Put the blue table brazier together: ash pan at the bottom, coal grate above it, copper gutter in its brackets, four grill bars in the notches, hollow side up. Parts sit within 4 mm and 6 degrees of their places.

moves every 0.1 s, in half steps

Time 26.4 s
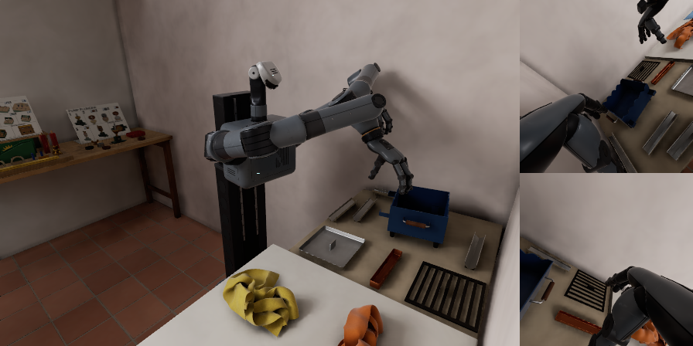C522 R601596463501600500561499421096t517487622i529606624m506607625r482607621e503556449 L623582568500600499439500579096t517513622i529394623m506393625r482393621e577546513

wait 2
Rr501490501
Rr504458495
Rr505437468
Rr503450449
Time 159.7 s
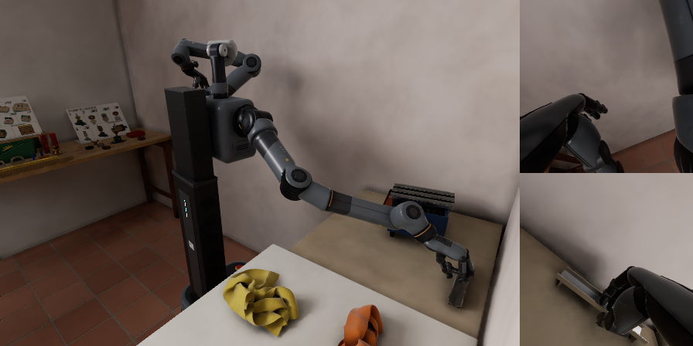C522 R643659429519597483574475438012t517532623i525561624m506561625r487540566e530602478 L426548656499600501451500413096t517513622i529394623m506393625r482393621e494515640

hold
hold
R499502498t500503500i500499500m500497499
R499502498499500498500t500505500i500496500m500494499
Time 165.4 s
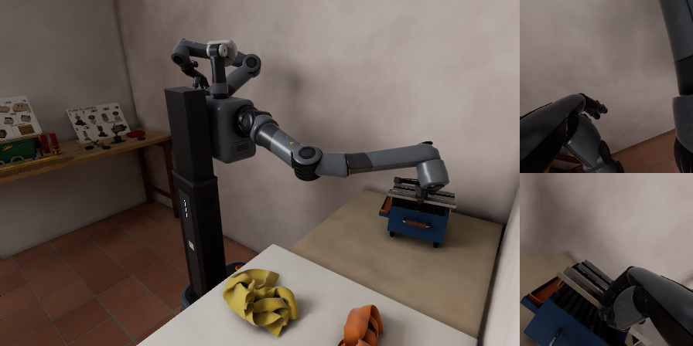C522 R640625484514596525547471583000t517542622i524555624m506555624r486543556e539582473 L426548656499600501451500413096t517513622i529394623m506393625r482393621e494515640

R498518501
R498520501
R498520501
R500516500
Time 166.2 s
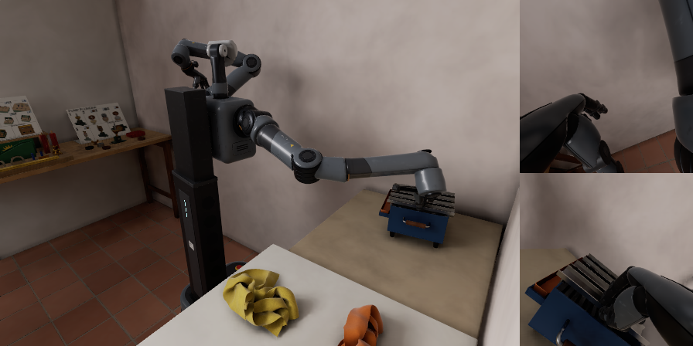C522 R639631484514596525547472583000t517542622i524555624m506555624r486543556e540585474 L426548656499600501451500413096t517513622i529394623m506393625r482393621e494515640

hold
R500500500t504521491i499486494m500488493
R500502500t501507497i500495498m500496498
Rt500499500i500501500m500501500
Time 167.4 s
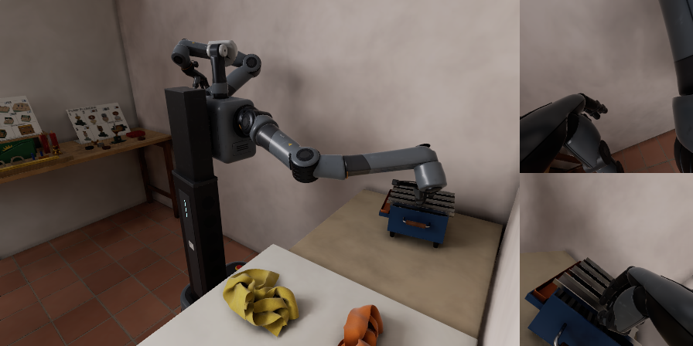C522 R638624484515596525548471583008t516536623i525560625m506560624r487542558e536583471 L426548656499600501451500413096t517513622i529394623m506393625r482393621e494515640

R459420516500500500500t500497501r500498507e448474464
R456420519500496500500r500499505e457478471
R461428517r500500504e466482479
R473440513i500501500e475486486
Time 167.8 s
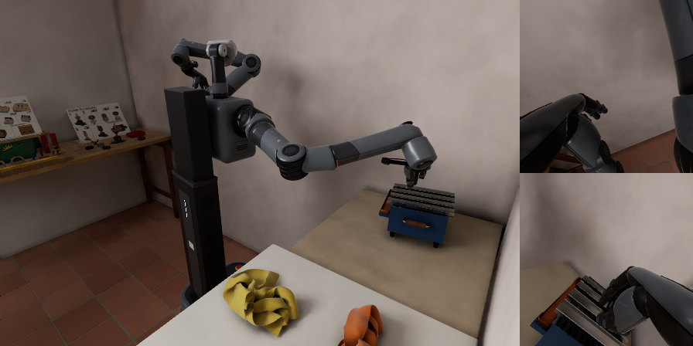C522 R629608487515596524547472583011t516533624i525560624m506560625r487540565e526578464 L426548656499600501451500413096t517513622i529394623m506393625r482393621e494515640

R486464508
R494488502
hold
hold
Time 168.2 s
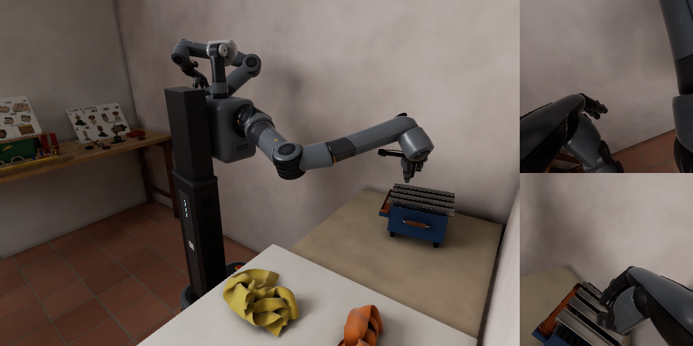C522 R627603488515596524547472583011t516533624i525561624m506560625r487540566e525577463 L426548656499600501451500413096t517513622i529394623m506393625r482393621e494515640

hold
hold
hold
hold
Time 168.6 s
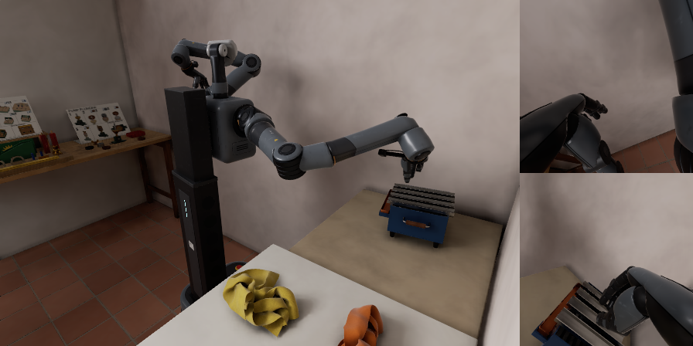C522 R627603488515596524547472583011t516533624i525561624m506560625r487540566e525577463 L426548656499600501451500413096t517513622i529394623m506393625r482393621e494515640

hold
hold
hold
hold
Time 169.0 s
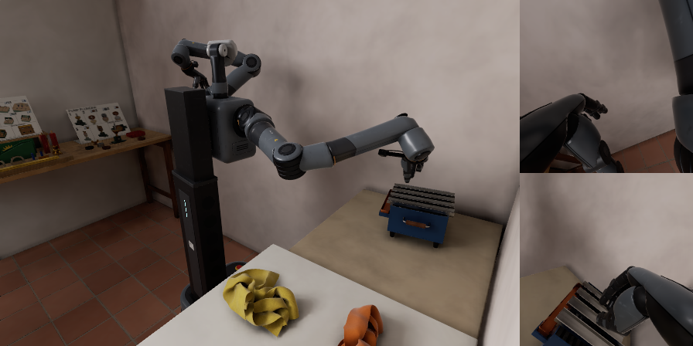C522 R627603488515596524547472583011t516533624i525561624m506560625r487540566e525577463 L426548656499600501451500413096t517513622i529394623m506393625r482393621e494515640

done
